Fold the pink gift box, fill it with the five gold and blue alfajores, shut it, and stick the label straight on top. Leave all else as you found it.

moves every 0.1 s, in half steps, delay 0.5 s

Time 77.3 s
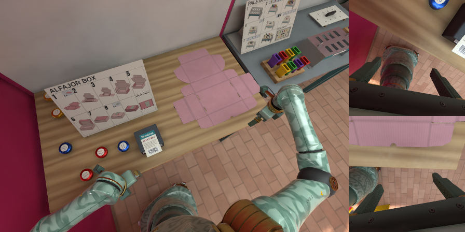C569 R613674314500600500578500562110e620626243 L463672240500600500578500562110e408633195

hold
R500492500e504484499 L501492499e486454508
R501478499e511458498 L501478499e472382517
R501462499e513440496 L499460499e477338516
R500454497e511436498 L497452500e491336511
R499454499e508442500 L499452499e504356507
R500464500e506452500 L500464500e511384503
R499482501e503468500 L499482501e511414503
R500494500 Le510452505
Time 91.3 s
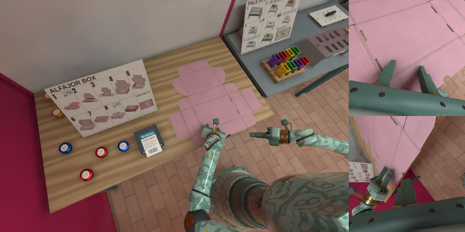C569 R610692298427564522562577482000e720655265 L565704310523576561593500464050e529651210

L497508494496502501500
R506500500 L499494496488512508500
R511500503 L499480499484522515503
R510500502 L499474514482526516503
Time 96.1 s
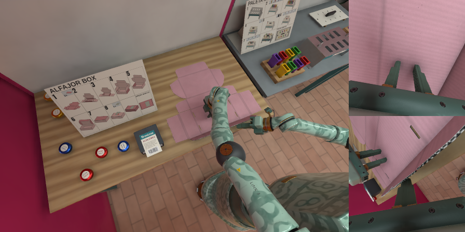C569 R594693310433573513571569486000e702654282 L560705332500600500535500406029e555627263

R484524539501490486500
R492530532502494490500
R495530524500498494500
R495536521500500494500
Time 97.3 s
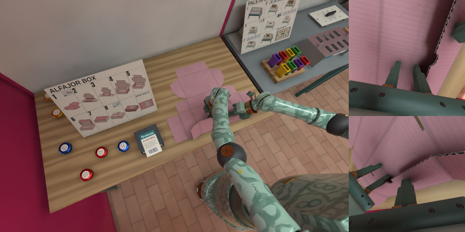C569 R584698326449586501586551497000e678645297 L561705331500600501535501406028e555627263

R504510502501502499500 L500500500
R515476481501506504500 L499464499
R530448456501512510500 L500426494
R548442437502516514500 L505406485
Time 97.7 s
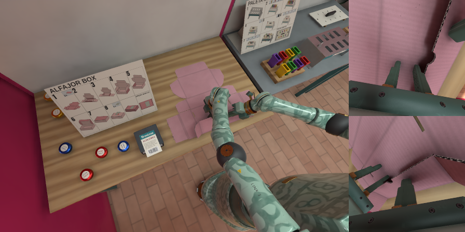C569 R584699326449586501586551497000e678645297 L561705331500600500535500406029e555627263

R565450443502514520500 L508410471500500500506e439484478
R582460479502508523500 L509426454
R592462511502504523514 L505444438499500499509
R595460529503502524507 L497470421
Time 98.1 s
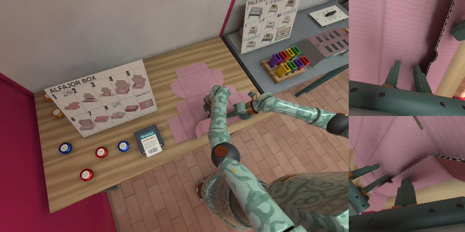C569 R586696324447585503585553494000e681646297 L560701332500600500535500406030e552628262

R586458543503502524511 L488492410
R570458564503504521500 L481504409
R546460585504506519534 L478508409497500500503
R520468601504508516500 L480510410
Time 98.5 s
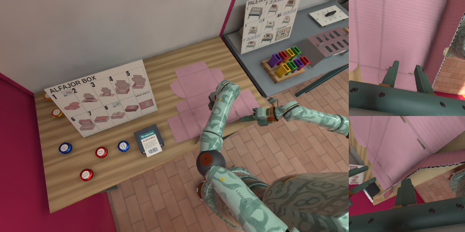C569 R601686317436576510575565488000e702648291 L562683324500600501535501406039e538626256

R506476592502508511500 L483508420
R501486551 L490504454
R502496514501502501500
L501500499
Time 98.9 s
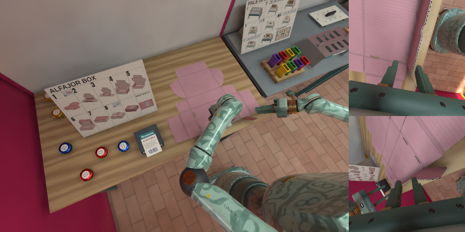C569 R617677328425565514564576488037e723640289 L559681306500600501535501406042e524627244

hold
R499500499
hold
B503493501
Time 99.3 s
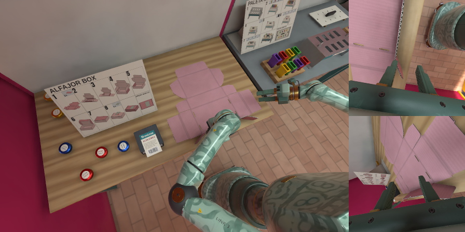C569 R618672343421559517558581487052e723636294 L556683293500600501535501406042e516628232

B509480502
B514469503
B515465503
B513471503
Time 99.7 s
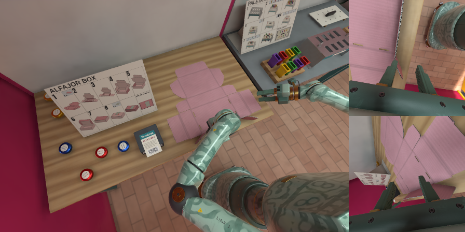C569 R618673343421559518558581487052e723637293 L556683293500600500535500406042e516628232

B507484502
hold
hold
hold
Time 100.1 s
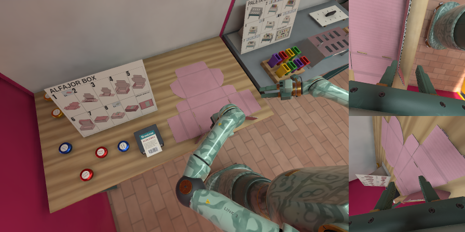C569 R625673350421559517558581487052e728637300 L563683300500600500535500407042e522628237

hold
hold
hold
R496498501500500500505 L512516510500498500500
